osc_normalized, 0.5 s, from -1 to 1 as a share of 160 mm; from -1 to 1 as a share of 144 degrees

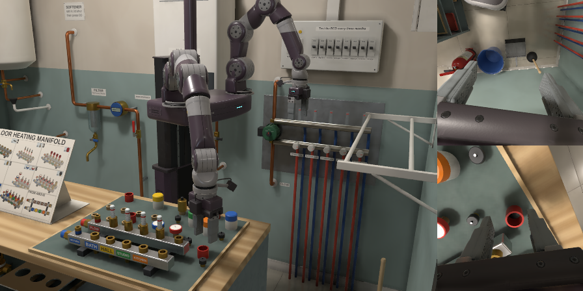R 461 -480 938, 0 1 -100, 99 -12 0, 51. L 323 257 1153, 0 0 -100, 0 100 0, 94. Base. Camera 1166 -1248 1505, -62 73 -28, 76 65 0

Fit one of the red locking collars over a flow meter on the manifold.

[0.011, -0.050, -0.073, -0.002, 0.000, 0.024, -0.09, 0.000, -0.002, 0.000, 0.000, 0.000, 0.000, -1.00, 0.000, 0.000, 0.000]
